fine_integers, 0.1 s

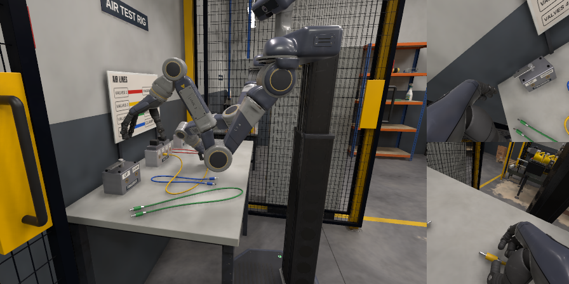R 338 -206 19, 0 -37 -93, -100 0 0, 11, tips 17 29 107, 17 66 108, 6 43 74, -10 40 66, -22 40 59. L 498 238 262, 0 0 -100, -100 0 0, 96, tips 15 12 123, 21 -106 124, 4 -106 125, -13 -107 122, -28 -104 102. Base. Camera 210 941 430, 9 -96 -26, -100 -9 0
33794,-20588,1885,20169,-20107,3820,1079,1748,2873,10661,1749,6568,10775,629,4334,7376,-972,4019,6578,-2162,3961,5904,49813,23763,26223,22201,-22198,-5,9600,1501,1199,12308,2112,-10567,12423,401,-10621,12530,-1257,-10690,12154,-2817,-10437,10222,0,0,0

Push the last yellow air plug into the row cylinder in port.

33846,-21381,398,20198,-20109,3822,1077,1745,2879,10660,1697,6628,10790,627,4366,7326,-974,4011,6574,-2146,3963,5913,49835,23737,26219,22209,-22208,-7,9600,1501,1199,12308,2112,-10567,12423,401,-10621,12530,-1257,-10690,12154,-2817,-10437,10222,9,-6,0
